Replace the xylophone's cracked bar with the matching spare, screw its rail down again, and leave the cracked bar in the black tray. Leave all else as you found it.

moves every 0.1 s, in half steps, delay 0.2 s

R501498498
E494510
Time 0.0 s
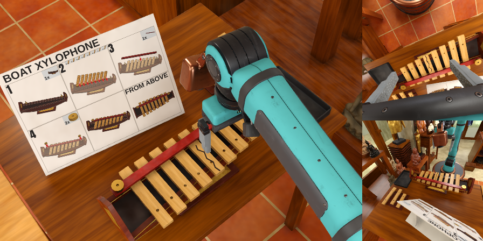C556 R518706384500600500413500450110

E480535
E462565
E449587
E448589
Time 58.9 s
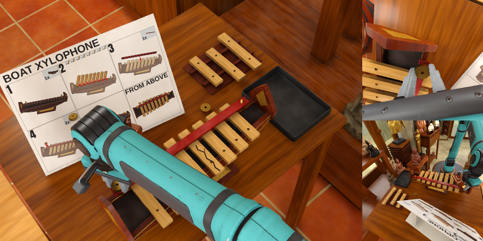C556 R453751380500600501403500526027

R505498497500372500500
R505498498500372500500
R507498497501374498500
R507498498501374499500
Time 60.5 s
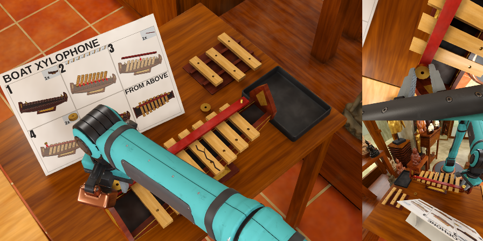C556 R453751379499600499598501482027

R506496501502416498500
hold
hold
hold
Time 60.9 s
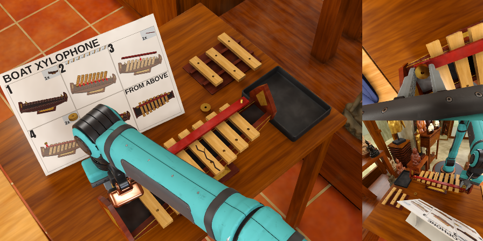C556 R453751379499600499585501552027

hold
R503498499500500500500
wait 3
R503498499500500500514
R503498499500500500511
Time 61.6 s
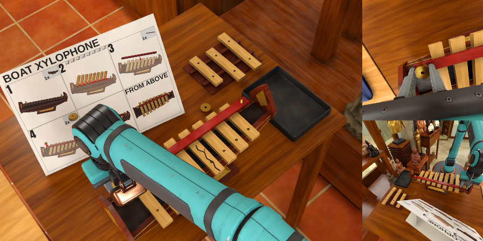C556 R453751379500600499583501556027

hold
R503496499
R503496499502518501500
R503496499502556501500
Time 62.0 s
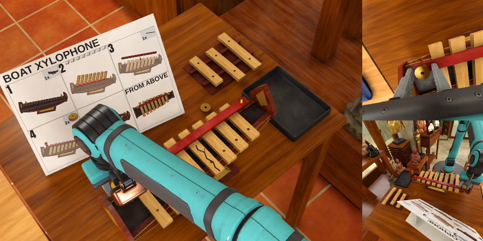C556 R453751379500600499583501556038

R503496499502594501500
R502498501500618500500
R502498501500626500500
R502498500500626502500
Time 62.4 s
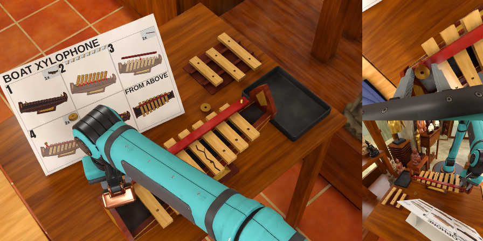C556 R453751379499600500598501521038

R504496500500626502500
R504496499501626502500
R502498499501628502500
R502498499500628503500
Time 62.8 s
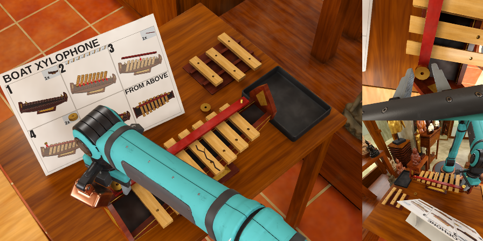C556 R453751379499600500583501444038

R503498500500628503500
R503496499499626502500
R502498501500626500500
R502498500500626500500
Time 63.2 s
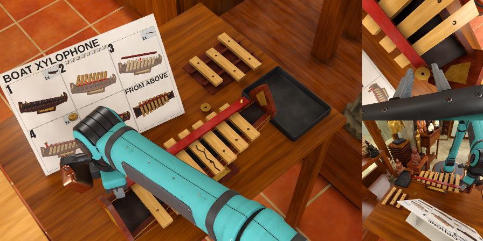C556 R453751379499600501517502401038

R502498500500628502500
R504498499501628502500
R503498498501626502500
R503498500500626500500
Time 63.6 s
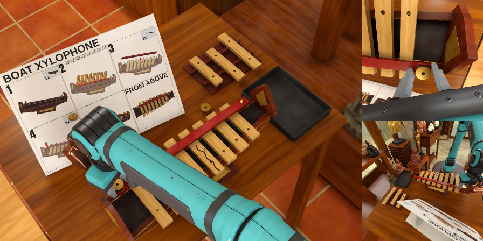C556 R453751380500600501441501420038

R503498500500626500500
R503498499500628500500
R502498499502626500500
R502496498500626500500
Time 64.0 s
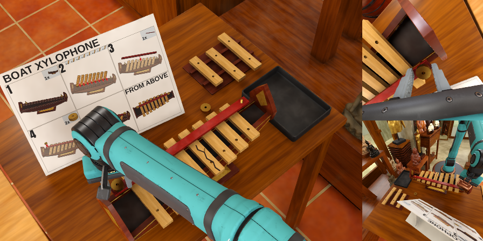C556 R453752380501600501401501487038

R502496500500626500500
R502496499500628500500
R502498499501628502500
R503498497501626501500
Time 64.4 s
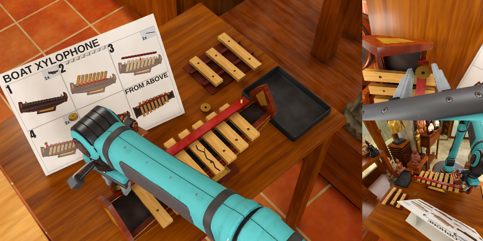C556 R453751380501600501422501562038

R504498498499626502500
R503498499499622502500
R502498500500588500500
R502496498500544500485
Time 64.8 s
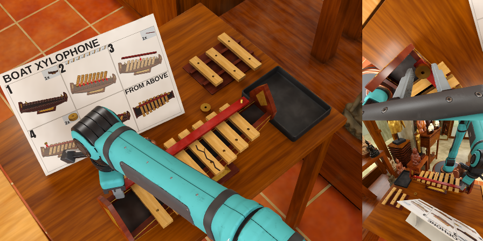C556 R453752380501600500491500600038

hold
hold
hold
R502498500500494500500
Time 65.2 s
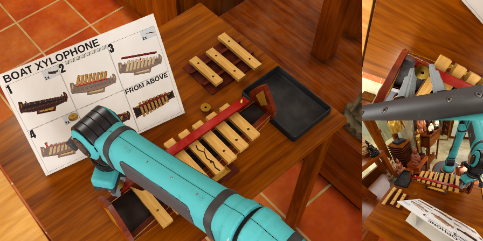C556 R453752380501600500520500598027

R502496500500460500495
R502496500500416500500
R502496500500384500500
R502496500500374498500
R502496498500374498500
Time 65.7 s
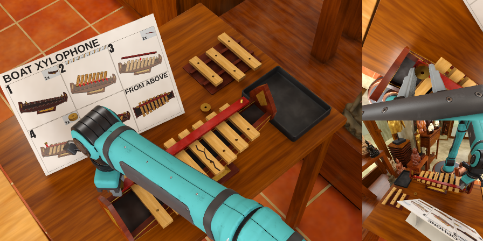C556 R453752380501600500497500600027

R503496499501374498500
R504496498500374500500
R503496497499374499500
R503496498499372498500
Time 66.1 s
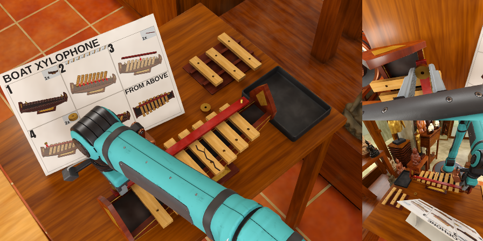C556 R453752380501600501426500568027

R505496496499372498500
R506496497500372498500
R506496496500374498500
R505496497501374498500
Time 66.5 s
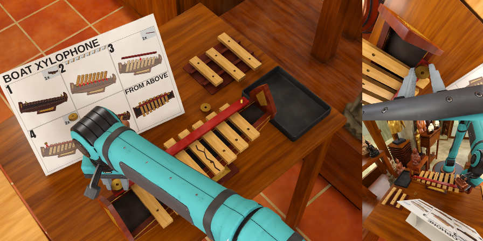C556 R453751380501600502400501504027

R506496496501374498500
R505496496500372497500
R506496498500372497500
R505496502499374498500
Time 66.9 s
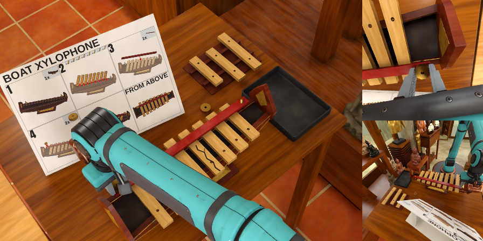C556 R453751379499600502435501424027

R507496502499374498500
R506496501500374498500
R506498501500372498500
R506498502501374498500
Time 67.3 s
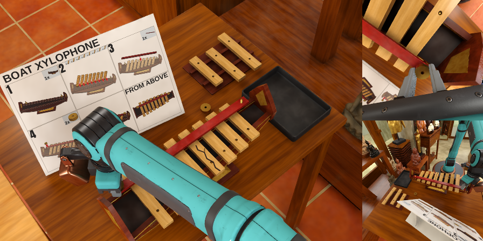C556 R453751379498600501510501401027

R508498502501374498500
R507498504501374498500
R505498503503372498500
R504498504504372498500
